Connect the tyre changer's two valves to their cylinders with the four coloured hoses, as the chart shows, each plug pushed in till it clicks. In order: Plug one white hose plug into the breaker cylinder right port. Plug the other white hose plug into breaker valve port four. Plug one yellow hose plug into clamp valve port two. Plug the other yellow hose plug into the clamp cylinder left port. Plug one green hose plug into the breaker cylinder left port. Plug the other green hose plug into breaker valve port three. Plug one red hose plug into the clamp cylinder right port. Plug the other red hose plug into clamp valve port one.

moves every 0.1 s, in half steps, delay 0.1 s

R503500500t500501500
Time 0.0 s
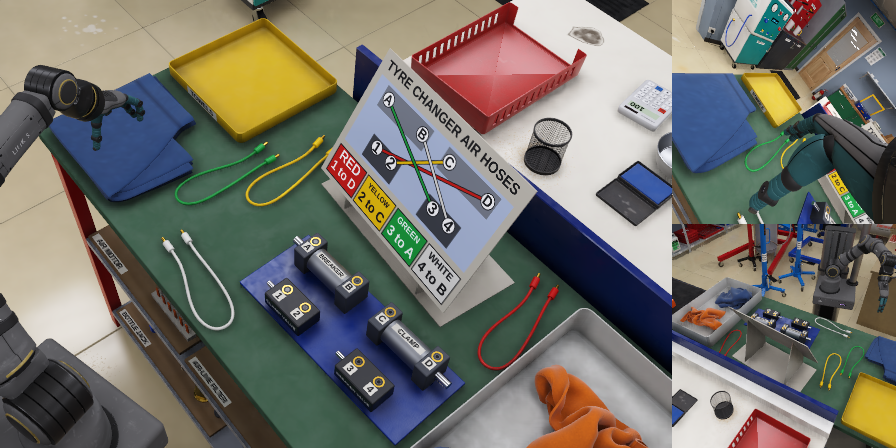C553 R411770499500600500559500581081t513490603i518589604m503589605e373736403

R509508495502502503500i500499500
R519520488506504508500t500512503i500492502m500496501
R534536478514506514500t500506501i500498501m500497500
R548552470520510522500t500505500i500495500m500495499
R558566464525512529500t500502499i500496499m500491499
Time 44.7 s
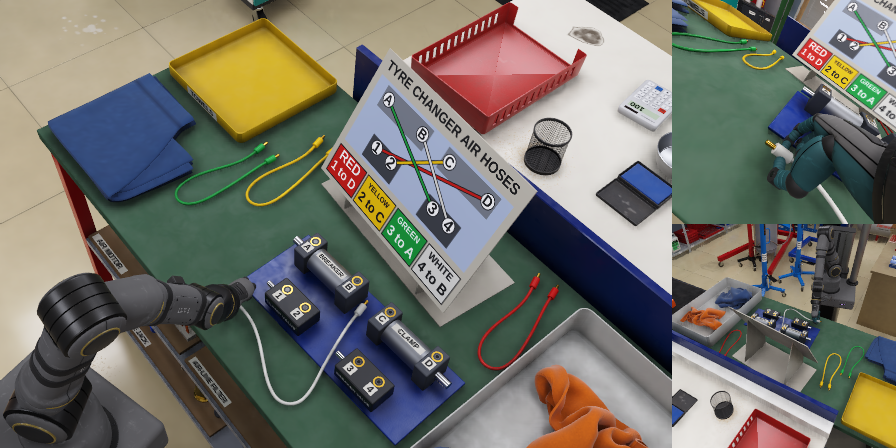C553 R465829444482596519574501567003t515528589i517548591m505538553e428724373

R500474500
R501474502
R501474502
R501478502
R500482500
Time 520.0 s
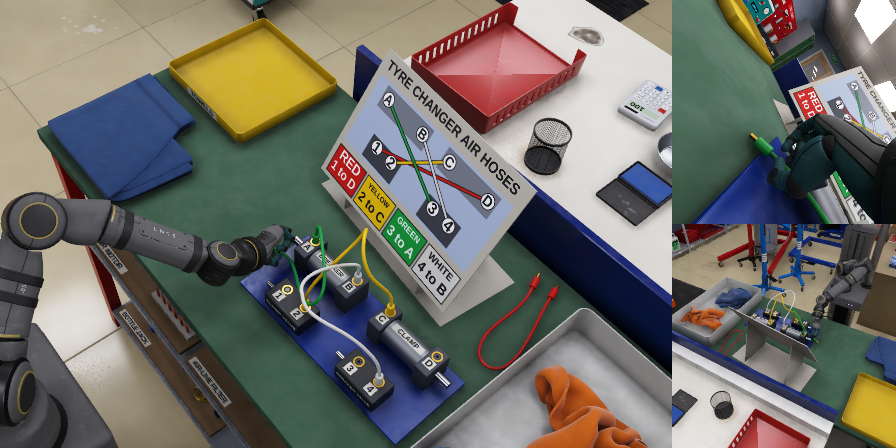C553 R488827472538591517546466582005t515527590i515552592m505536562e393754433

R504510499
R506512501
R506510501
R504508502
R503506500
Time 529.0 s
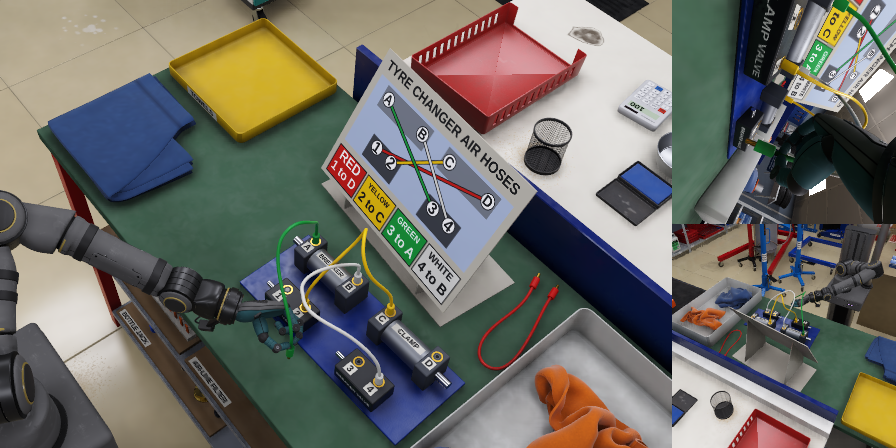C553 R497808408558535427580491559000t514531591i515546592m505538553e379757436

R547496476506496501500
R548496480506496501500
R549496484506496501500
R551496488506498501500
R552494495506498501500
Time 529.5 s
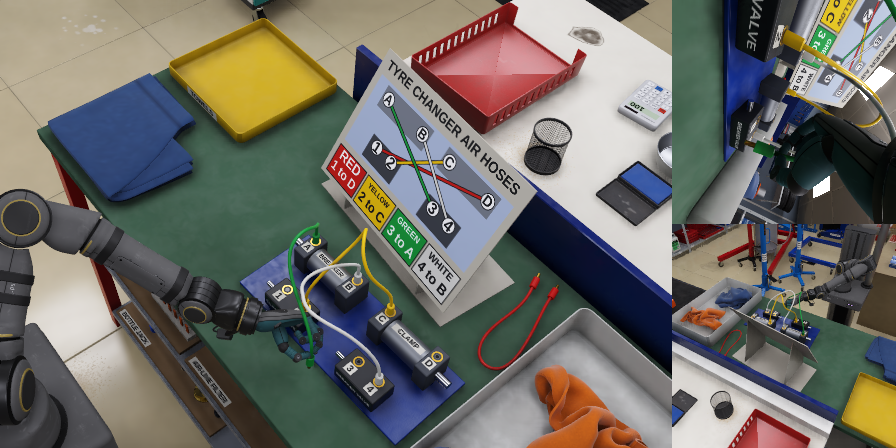C553 R506808404560538429579489560000t514531591i515546592m505538553e391750431

R553494499504498502500
R551494503504498502500
R552494505504498502500
R550494509504498502500
R550492514504498502500e533516500
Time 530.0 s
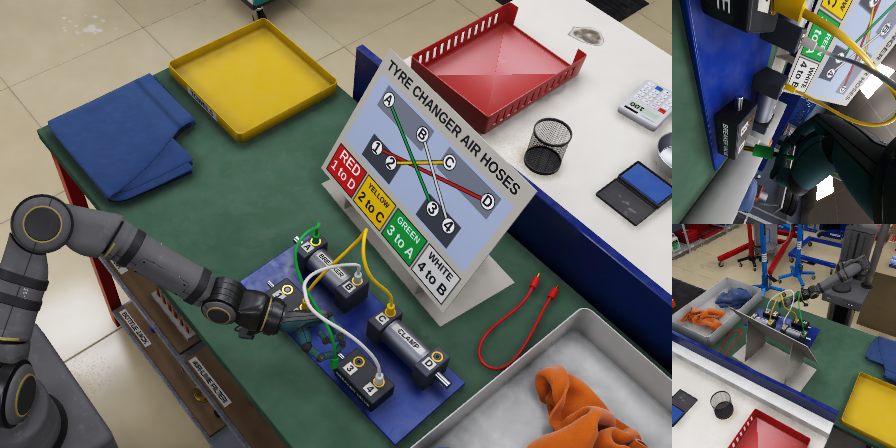C553 R516807405560540430579488561000t514531591i515546592m505538553e399751430

R548492518504498502500
R545492521
R539494517
R530494515
R520496509
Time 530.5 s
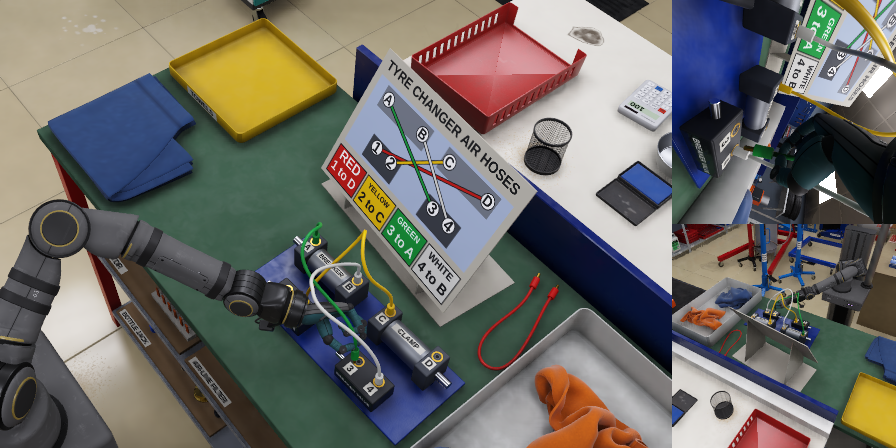C553 R523806408560542431578488561000t514531591i515546592m505538553e403755430

hold
hold
hold
R500500500501500502500
hold
hold
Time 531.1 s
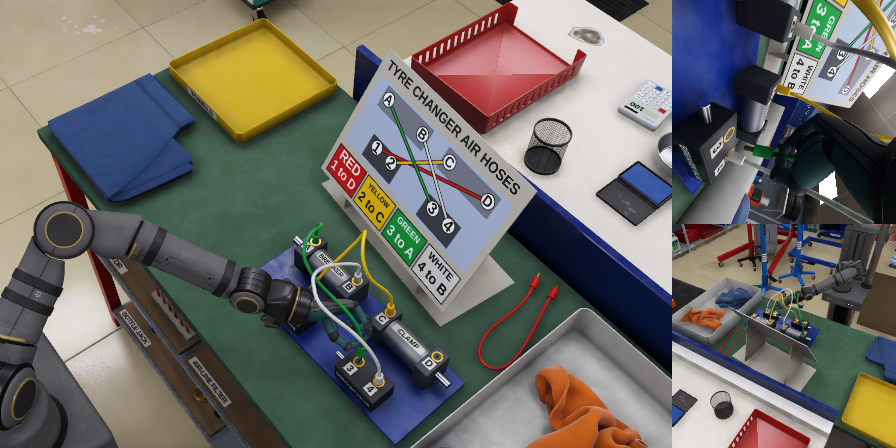C553 R525805409560542432578488561000t514531591i515546592m505538553e405756431

hold
R502500499504500499500
R502500499508502501500
R502504499514504502500
R502506499520506502500
R502512499522508503500
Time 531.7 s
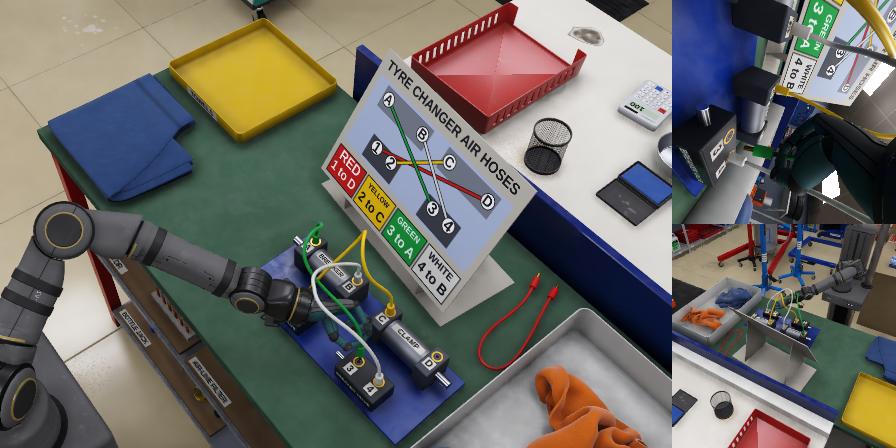C553 R525806409559545433579486560000t514531591i515546592m505538553e405755430

R502512499522508503500
R502514499517506502500
R500512497514504502500
R500510497
hold
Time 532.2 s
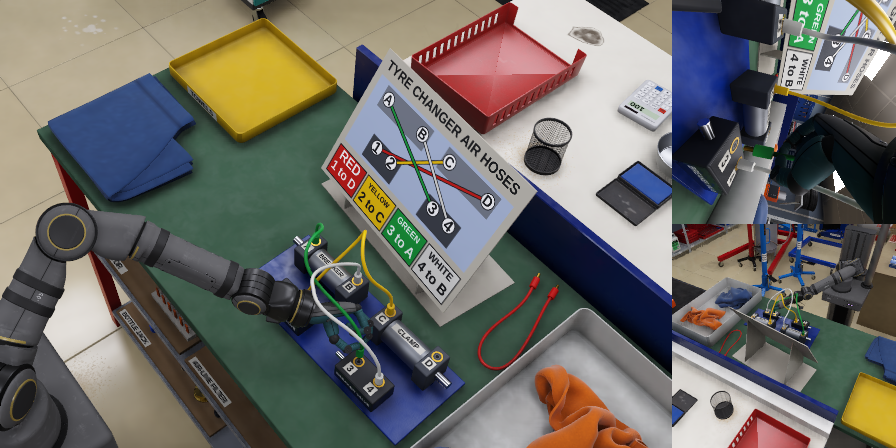C553 R525809409555554437582480554000t514531591i515546592m505538553e407754428

hold
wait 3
R502500499
R502502499
R502506499
R502508499
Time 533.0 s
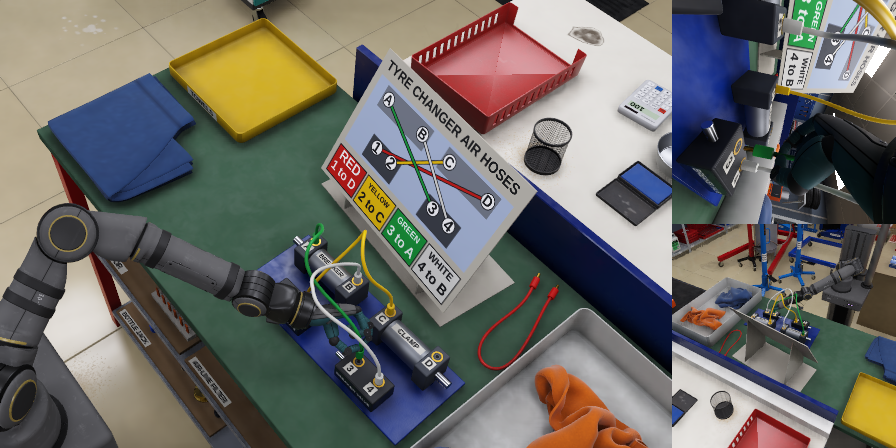C553 R525809409555555437582479554000t514531591i515546592m505538553e407754428

R502508499
R502508499
hold
R500506500
R500506500
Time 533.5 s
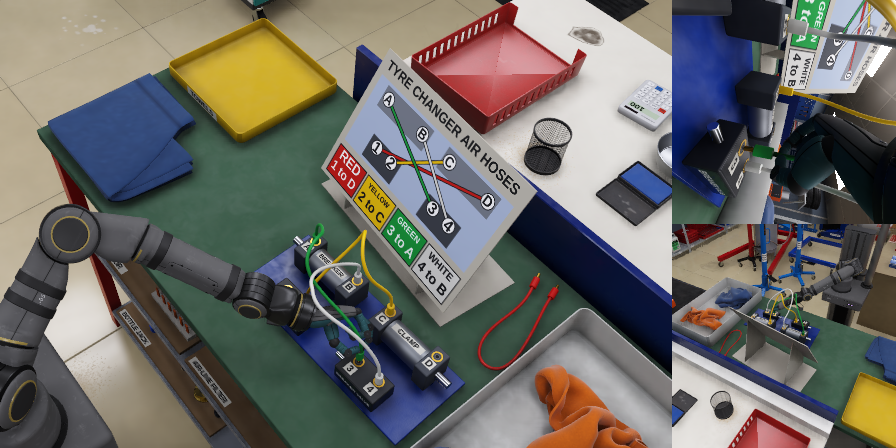C553 R525811409555555437582479554000t514531591i515546592m505538553e408754428

R500506500
R502506499e499510506
R502506499
hold
R500502500
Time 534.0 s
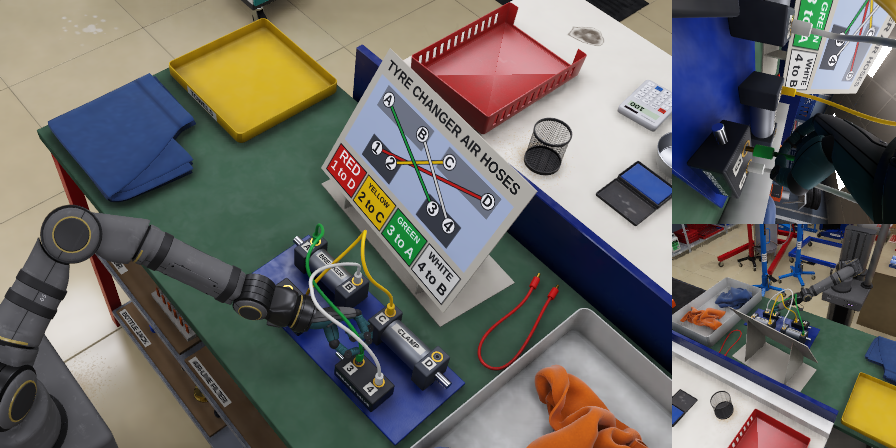C553 R525812409555555437582479554000t514531591i515546592m505538553e408755429

hold
hold
hold
R502502499497500500500i502492496
R502504499494500499500
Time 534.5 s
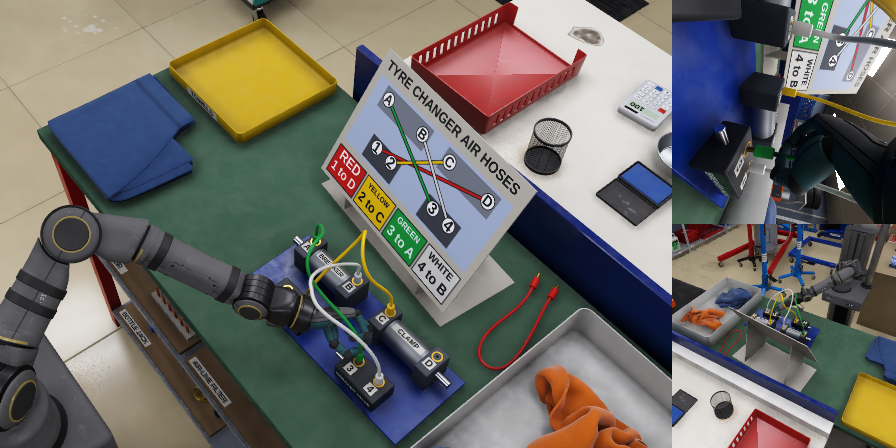C553 R525812409555555437582479554000t514531591i515546592m505538553e408756429

R500506500493498498500
R500508500492498499500
R500510500492496499500
R500510500492498499500
R500512500492498499500
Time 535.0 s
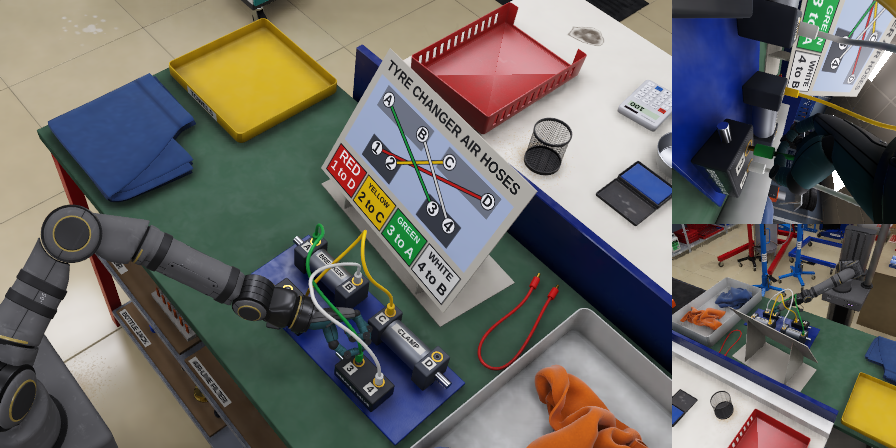C553 R525812409556552436581481555000t515531591i518545592m505538553e407757430

R500512500492498499500
R499512498492498499500
R500512497
R500512497
R502514499
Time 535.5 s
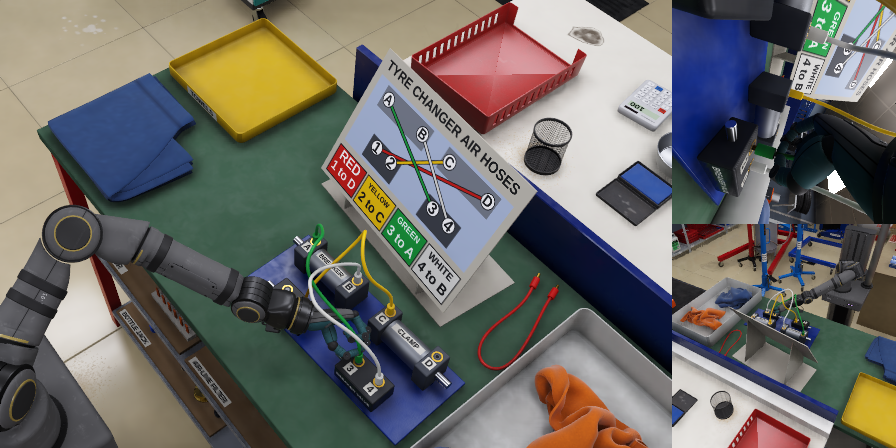C553 R525814409558548434580483557000t515531591i518545592m505538553e407759431

R502514499
R502516499
R502516499
hold
hold
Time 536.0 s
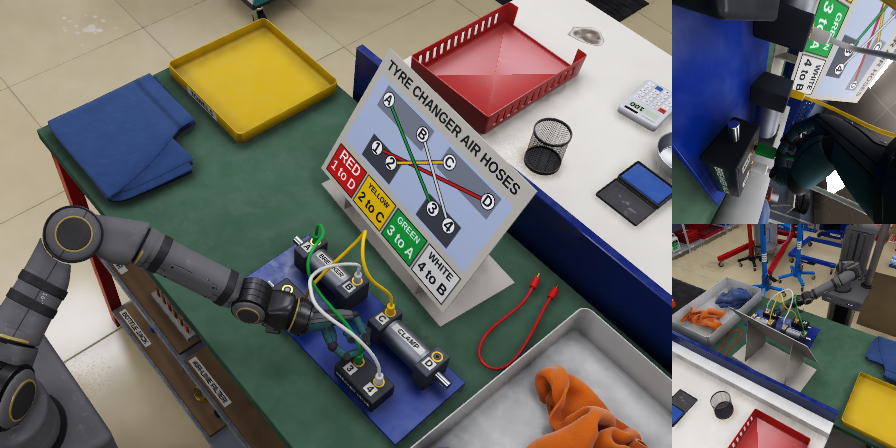C553 R525814409558547434580483557000t515531591i518545592m505538553e407760431

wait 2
R502510499
hold
R500512497
hold
R502514499
hold
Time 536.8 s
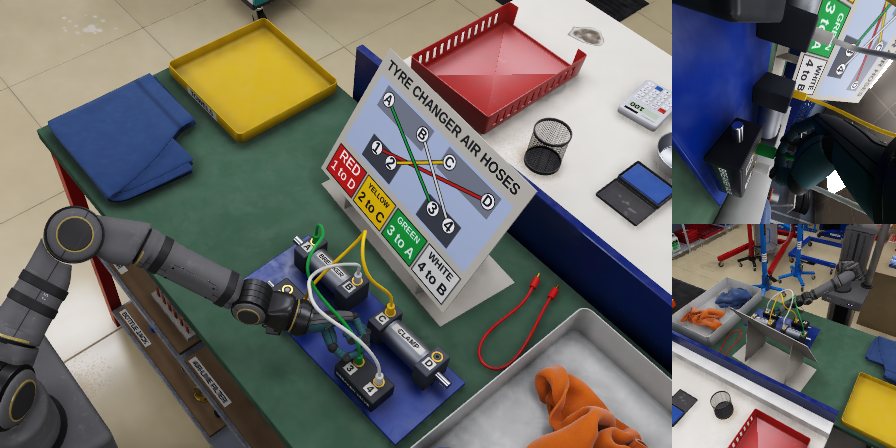C553 R525815409558547434580483557000t515531591i518545592m505538553e407760431

hold
R500514500
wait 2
R502510499
R502504499
R502500499
R502496499
R502494499
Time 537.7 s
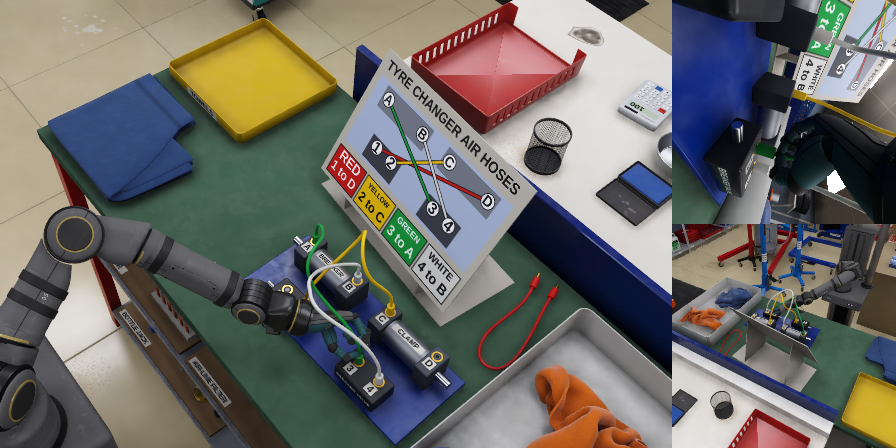C553 R525815409558548434580483557000t515531591i518545592m505538553e407760431

R502494499
hold
Ri499494496
Rt500504498i498495497
Ri498496497m500500501
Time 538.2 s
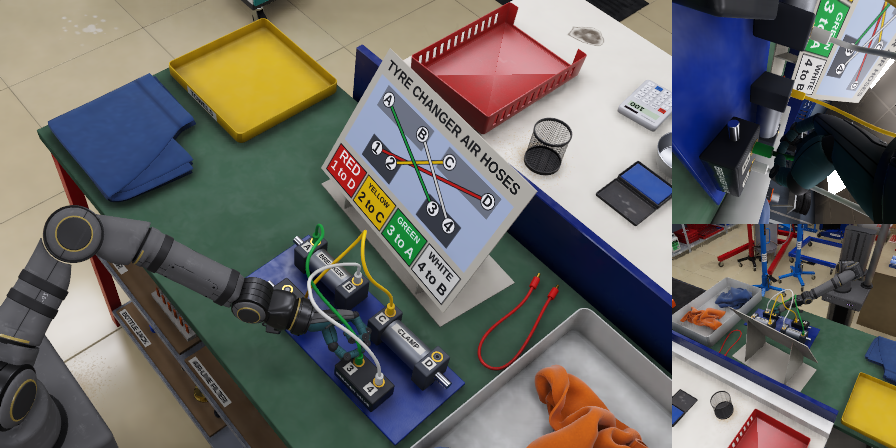C553 R525814409558548434580483557000t515531591i518545593m505538553e407759431

Rm500500502
R499496498t501505498i501495497
Ri501494497
Rt501506497i501494496m500500499
Rt501507497i501493496
Rt502508496
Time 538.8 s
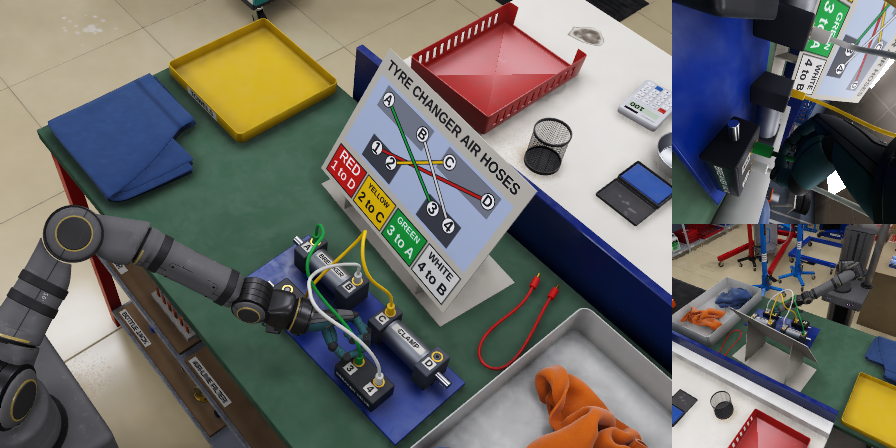C553 R525814409558548434580483557000t514531591i515545593m505538553e407759431

hold
R500500500
hold
Rt501504498i501497497m500500502
R500500500t501498499i500504498m500498504
Rt501494500i499509499m500499507
Rt500493500i499509499m500500507
Rm500501507
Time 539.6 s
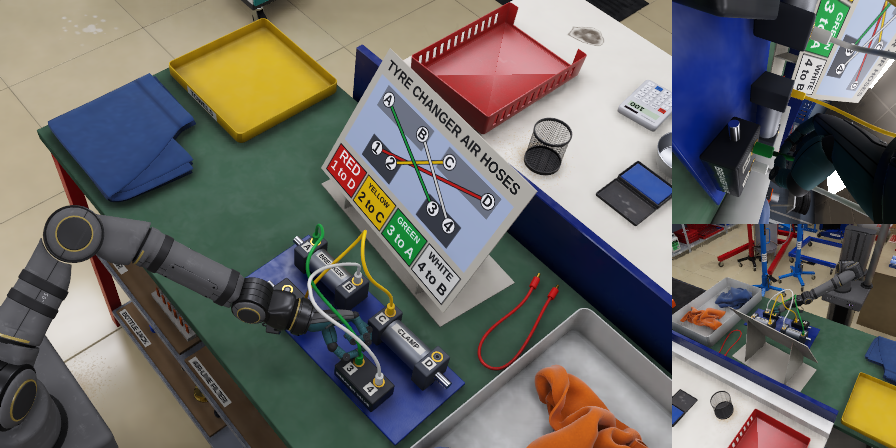C553 R525814409558547434580483557001t515529590i515549591m506536557e407759431

Ri500502500
Rt500499500m499501503
hold
R498502501
R497502505497500500500
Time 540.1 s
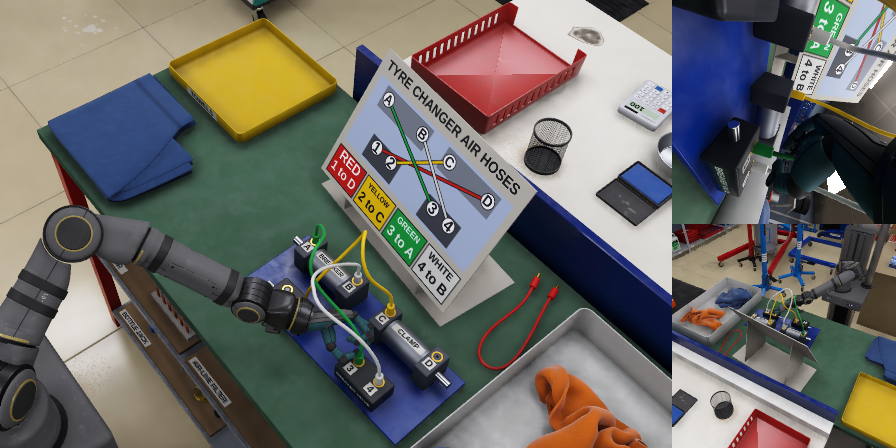C553 R525814409558548434580483557010t514524590i515555591m505537564e407759431

R495502509496498498500
R491500512494498499500
R489500511494498499500m500500499
R487500510494498499500
R486500508493498498500m501499498
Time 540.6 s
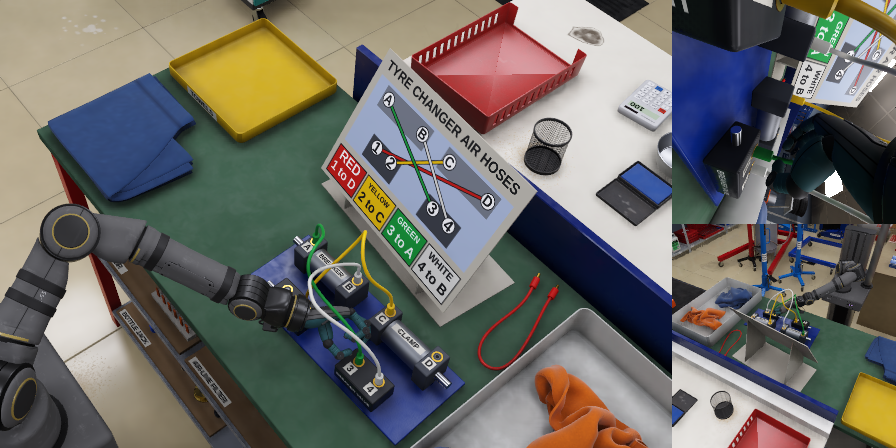C553 R523814411559545433579485559010t514524590i515555591m505537564e405761433

R487500510493498498500
R487500510492498499500
R486500508492498499500
R488498507
R488498501494500499500
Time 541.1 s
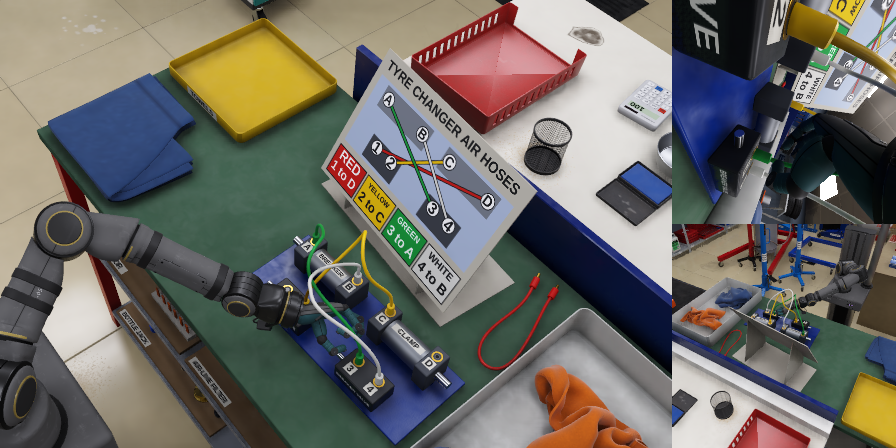C553 R521814413560541431578487561009t514524590i515555591m506536562e402763435

R488498497
R487498493496500501500
R487498490
R487498490498498501500
R488498491498498501500
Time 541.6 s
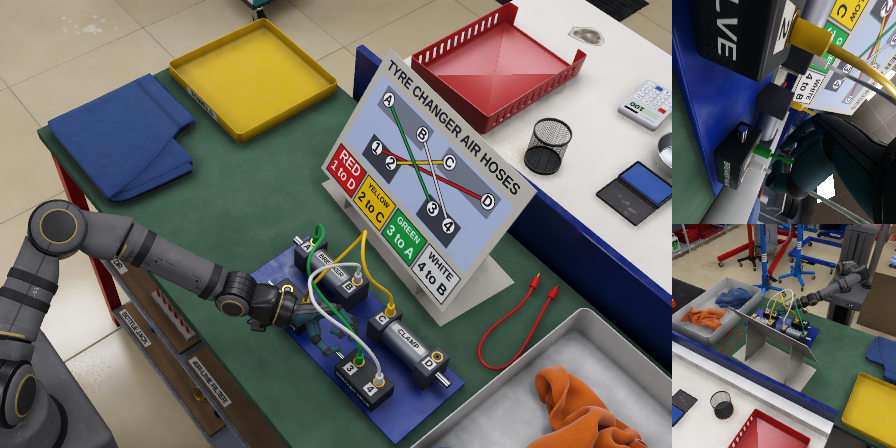C553 R518814412560540431578488561009t514524590i515555591m506536562e399763436

R488498491498498501500
R488498491
R487498490498500501500
R489498489498500501500
R489498489
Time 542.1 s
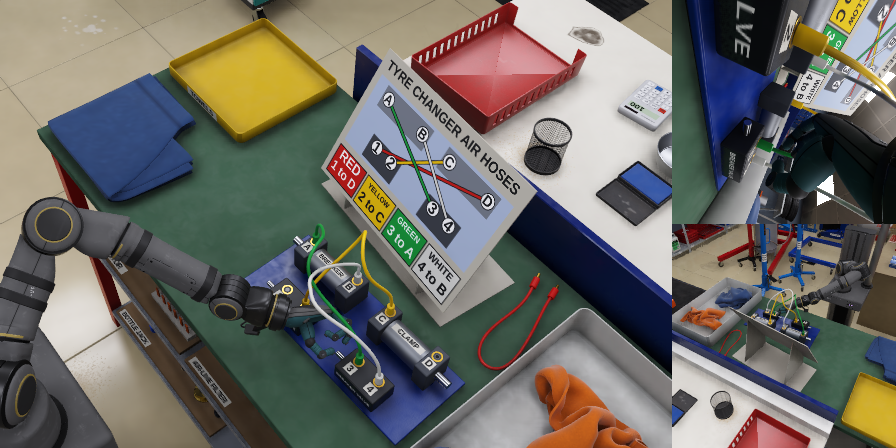C553 R516813411561539431578489562009t514524590i515555591m506536562e398759434

R489498489498500501500
R489500489
R487498490
R487498490
R487498490
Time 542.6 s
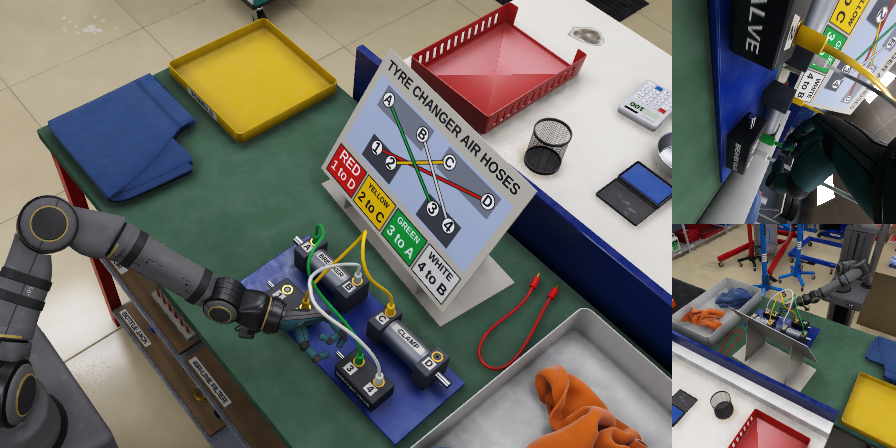C553 R513813409560539430578490562009t514524590i515555591m506536562e397756433

R489500489498498501500
R489500489e495490497
R489498489
R489498489
R489498489
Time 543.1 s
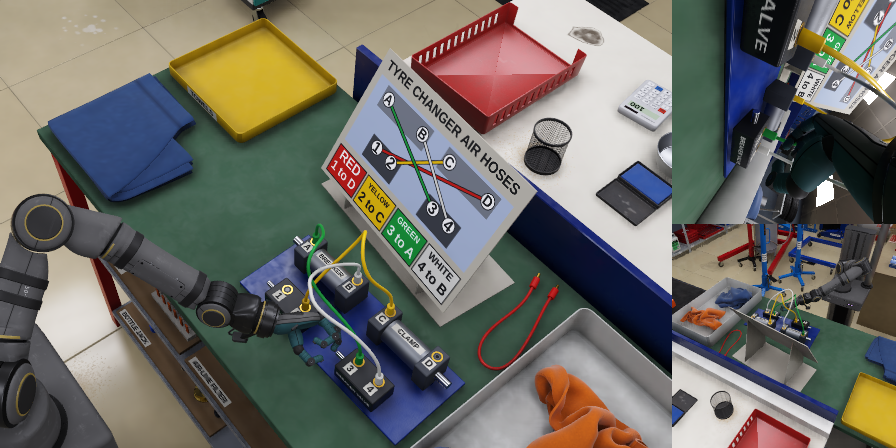C553 R511813407561539431577491563009t514524590i515555591m506536562e396754432

R490498487
R490498487
R489496489
R490496490
R490496490
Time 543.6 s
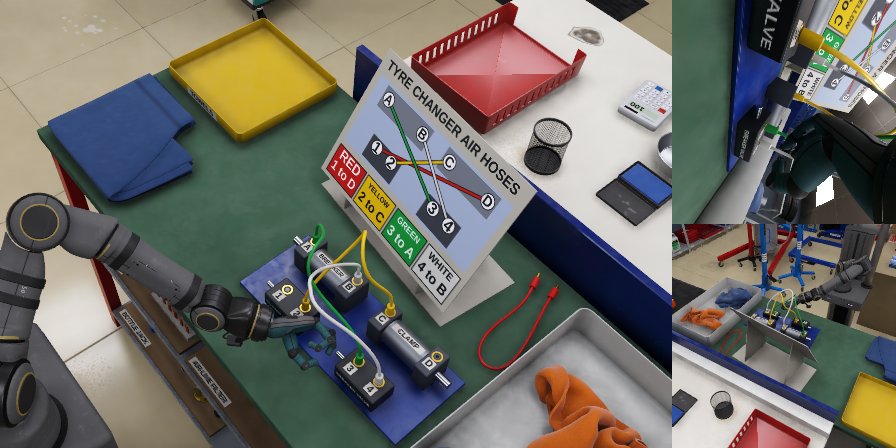C553 R508813405561539431577491563009t514524590i515555591m506536562e395751431

R490498490
R490498490
R490498490498500501500
R490496490
R489498489
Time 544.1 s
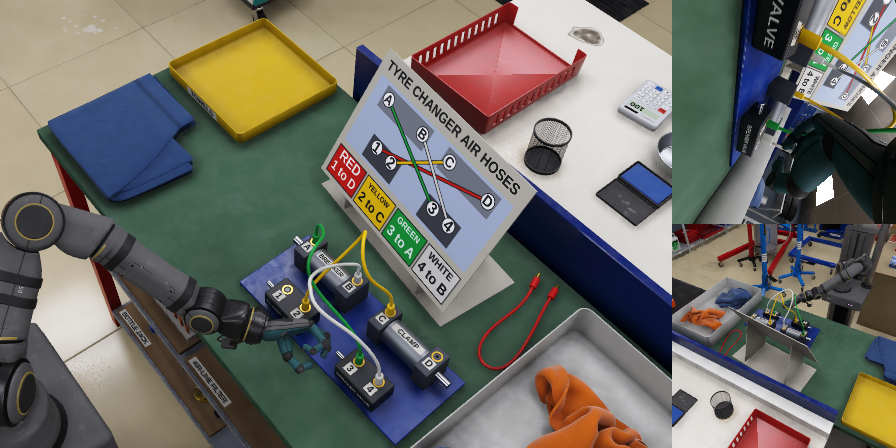C553 R506812403561539431577492563009t514524590i515555591m506536562e394749430

R489498489
R489498489
R489498489
R489498489
R489498489
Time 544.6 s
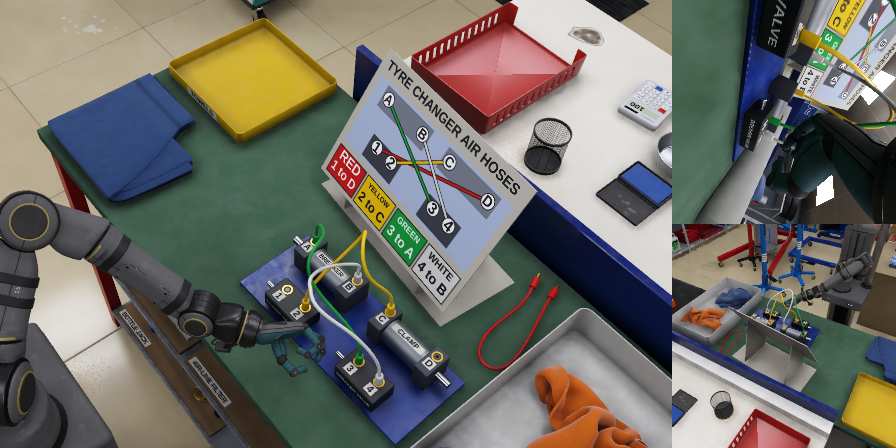C553 R504812401561539431577492563009t514524590i515555591m506536562e393747429

R488496491
R487496490498500501500
R489496489
R489498489
R489498489
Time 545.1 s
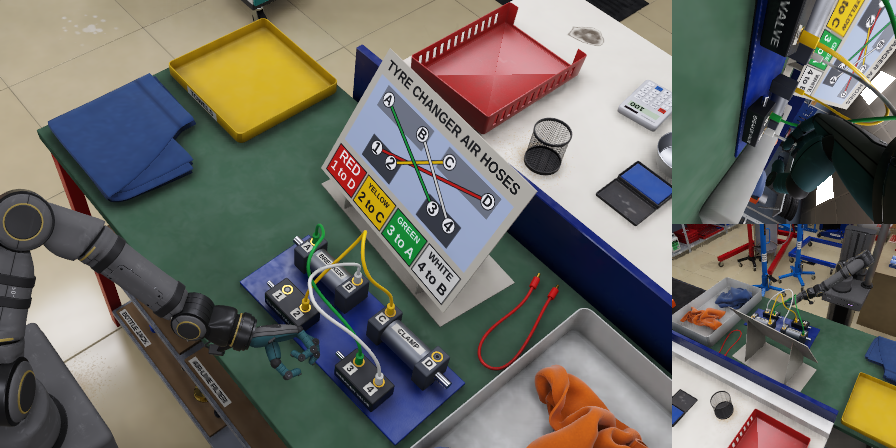C553 R501811399561538430577492563009t514524590i515555591m506536562e392745427

R488498491
R488496491
R489498489
R489498489
R489498489
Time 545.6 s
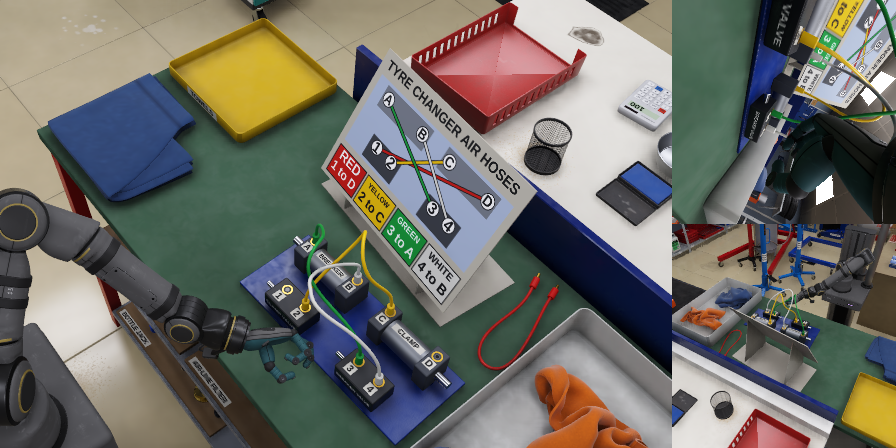C553 R499811397561538430577493563009t514524590i515555591m506536562e391743426

R487498490
R488496491498498501500
R491498495
hold
R499500498500500500500
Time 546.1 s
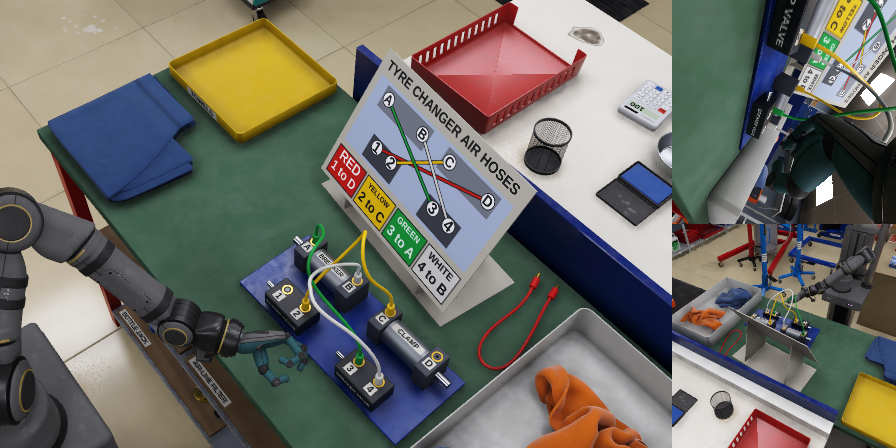C553 R496810396561538431577493564009t514524590i515555591m506536562e389741424

hold
R502500499
hold
R502498499t500498500i499502500
R497486502505500503500e487488490
R491472507512502509500
R484454515521502517500
R479440519530502525500
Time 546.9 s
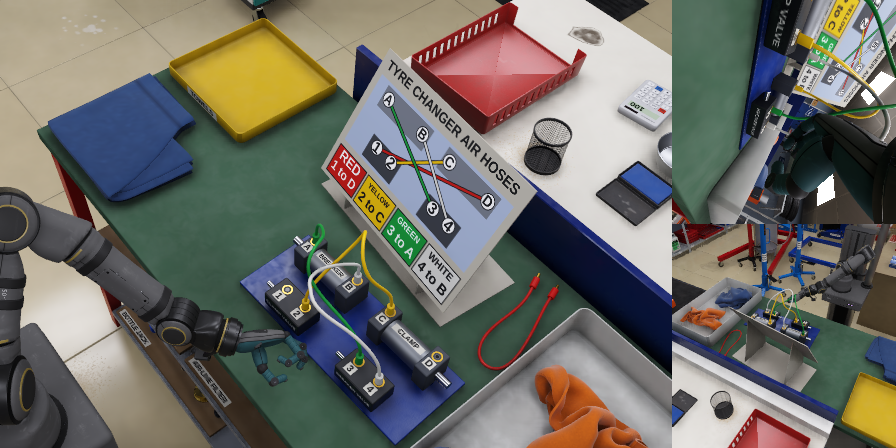C553 R495808396560542432577493563012t514522590i514557591m506536562e386738421

R477434523534502530500
R477434523536502533500
R476436524536500533500
R474438525538500531500
R473438527538502531500e465488474
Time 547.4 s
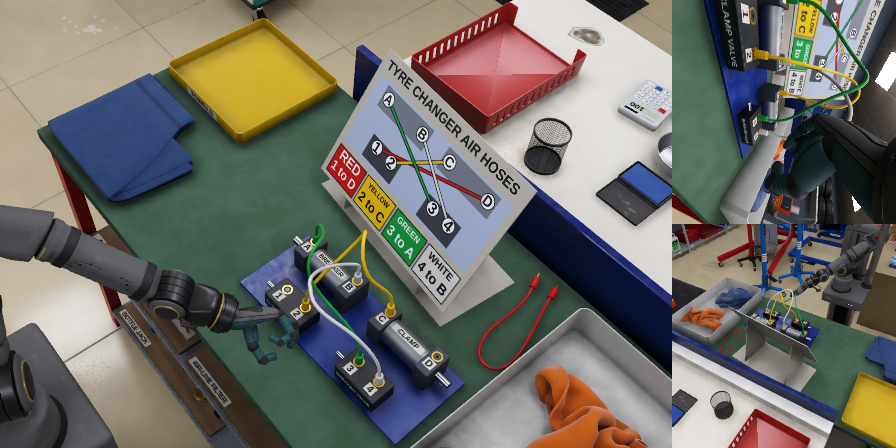C553 R491798401550564442579494561012t514522590i514557591m506536562e378730412

R473438527538502531500
R472438530538502531500
R474440531538502531500
R476442531538502531500
R478444533538502531500
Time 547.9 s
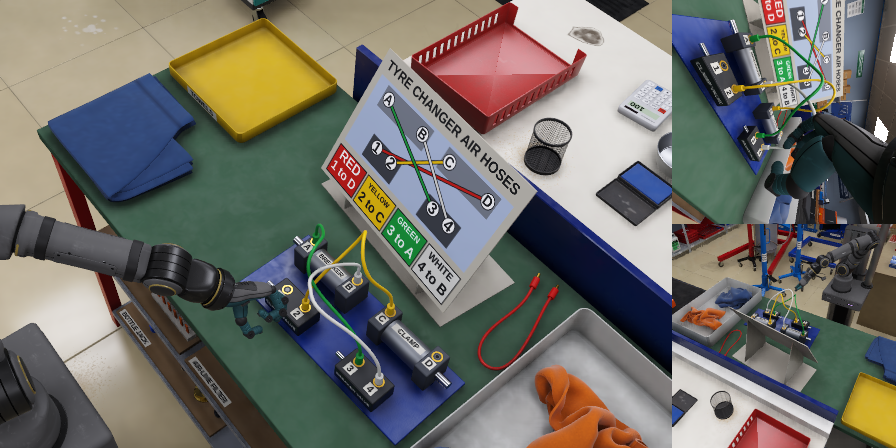C553 R484785408532587463581495559012t514522590i514557591m506536562e373728407

R476448531538502531500
R475450533536502533500
R475452533537502534500
R476452534536502533500
R481460530532502528500
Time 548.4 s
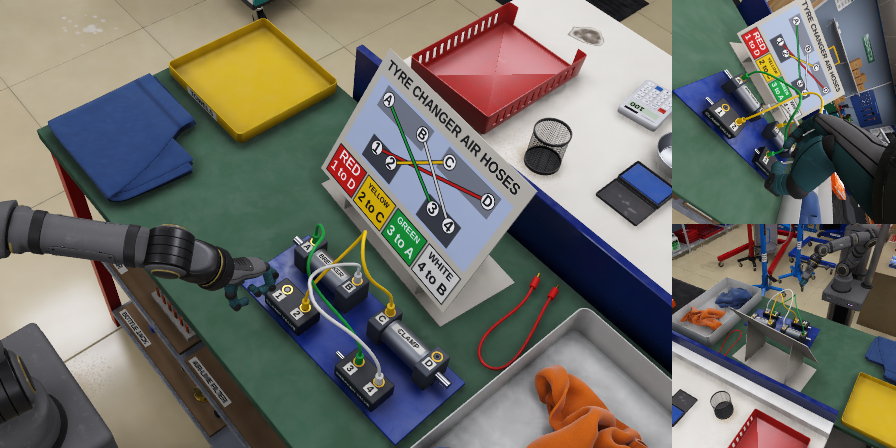C553 R479777414514597483582498557012t514522590i514557591m506536562e374726404

R484468525527500522500
hold
R496490508509500508500
R500496503
hold
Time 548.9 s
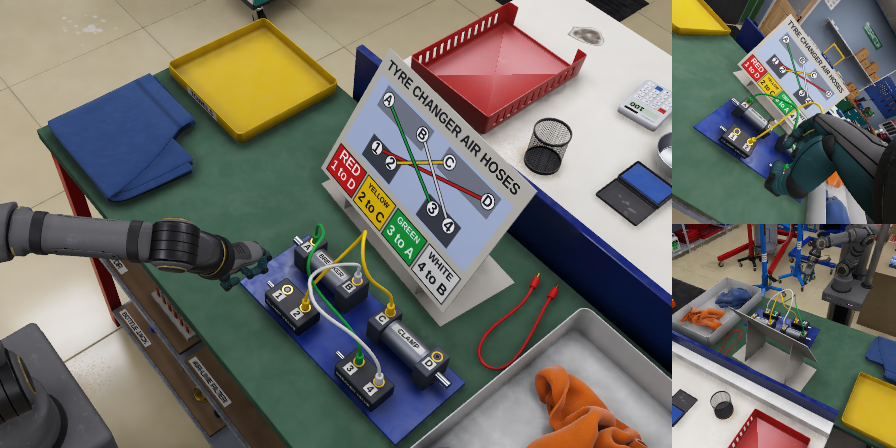C553 R476771419501600499583500556012t514522590i514557591m506536562e377725400

hold
hold
hold
hold
R503502500
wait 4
R501500502 B501498500
B503490500
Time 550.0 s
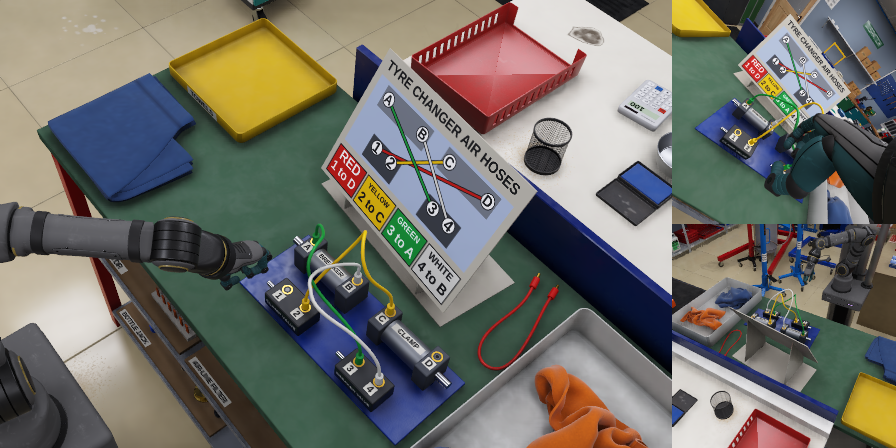C553 R476771420500600500583500556012t514522590i514557591m506536562e377724400

B507479500
B511468500
B514459501
B516450501
B518443501
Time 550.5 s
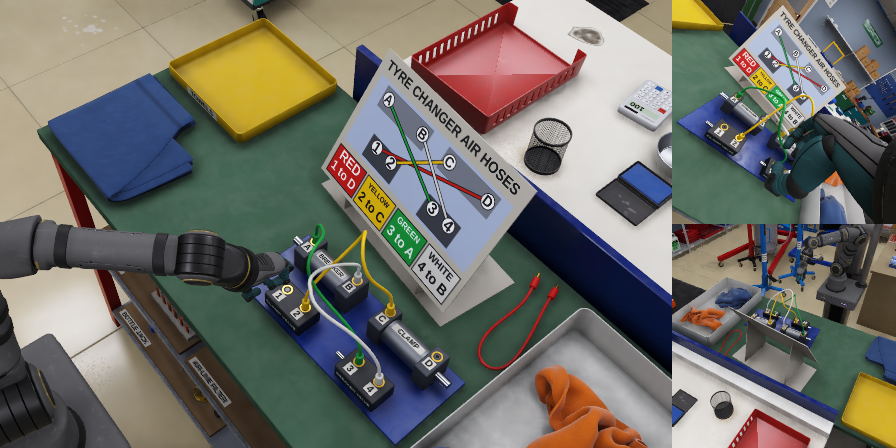C553 R486771413500600499583500556012t514522590i514557591m506536562e389724393

B520438500
B522436500
B522435501
B521436501
B520439501
